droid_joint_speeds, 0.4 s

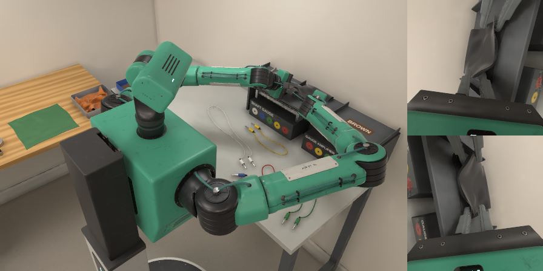R joints 98 27 -106 89 36 -36 -4, 806 -37 1076, 82 37 -45, 49 -2 87, 18. L joints 78 30 -76 90 35 -49 -29, 812 71 1087, 84 -32 -45, -47 -1 -88, 18. Torso joints 642. Base. Camera -308 -653 1891, 49 59 -64, 77 -64 0

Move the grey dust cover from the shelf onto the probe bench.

[0.03, 0.03, -0.03, 0.11, -0.05, -0.05, 0.09, 0.84, -0.01, 0.04, 0.01, 0.11, -0.03, -0.06, 0.04, 0.83, 0.002, 0.000, 0.000, 0.000]
